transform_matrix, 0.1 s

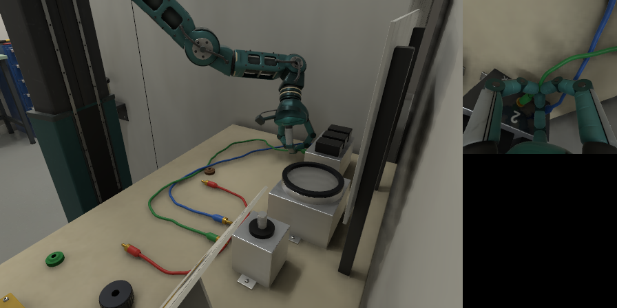R 548 170 31, 22 -4 -97, 0 100 -4, 3, tips 0 -11 136, 9 5 136, -8 5 136. Base. Camera 670 -584 429, -35 80 -48, 92 40 -1
matrix: -0.976 0.005 0.220 0.548 -0.004 0.999 -0.038 0.170 -0.220 -0.038 -0.975 0.031; gripper: 0.003; thumb: 0.000 -0.011 0.136; index: 0.009 0.005 0.136; middle: -0.008 0.005 0.136
base: 0.000 0.000 0.000

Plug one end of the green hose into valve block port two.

matrix: -0.975 0.005 0.220 0.550 -0.004 0.999 -0.038 0.172 -0.220 -0.038 -0.975 0.032; gripper: 0.000; thumb: 0.000 -0.011 0.133; index: 0.007 0.004 0.131; middle: -0.007 0.004 0.132
